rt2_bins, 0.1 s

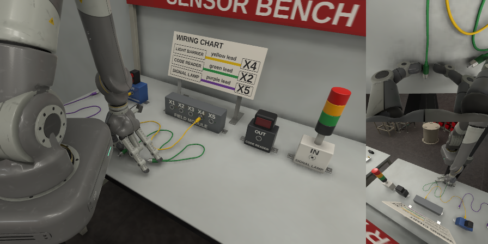R 149 316 3, 1 0 -100, 79 -62 1, 25, tips 0 -25 157, 30 131 151, 0 23 160, -30 125 156. Base. Camera 310 -327 568, 5 83 -56, 100 -4 3

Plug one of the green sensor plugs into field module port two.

0 128 128 128 128 128 128 212 128 128 128 128 126 130 128 128 128 128 128 128 128 128 128
